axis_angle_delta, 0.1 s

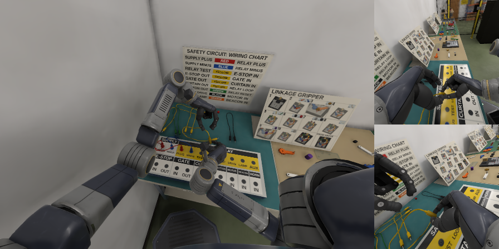R 412 -192 144, 83 4 -55, 5 -100 0, 2, tips 15 34 124, 16 57 126, 7 45 63, -10 42 56, -22 42 51. L 439 -169 241, -48 -2 -88, -4 100 1, 24, tips 15 -27 124, 24 -67 125, 7 -67 126, -10 -40 66, -22 -39 59. Base. Head -11 52. Camera 107 -15 707, 61 -12 -78, -19 -98 0

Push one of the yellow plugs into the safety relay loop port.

right position: 0.0 0.0 0.0; gripper: 0.0; thumb: 0.1 0.8 -0.2; index: 0.2 -0.9 -0.3; middle: 0.0 -0.1 0.1; ring: 0.0 0.0 0.0; little: 0.0 0.0 0.0
left position: 0.2 -1.4 -2.3; rotation: -0.21 0.88 -0.43 1.0; gripper: 2.5; thumb: 0.0 0.0 0.0; index: 0.0 0.0 0.0; middle: 0.0 0.0 0.0; ring: 0.0 0.0 0.0; little: 0.0 0.0 0.0
base: 0.0 0.0 0.0
head: 0.1 0.0
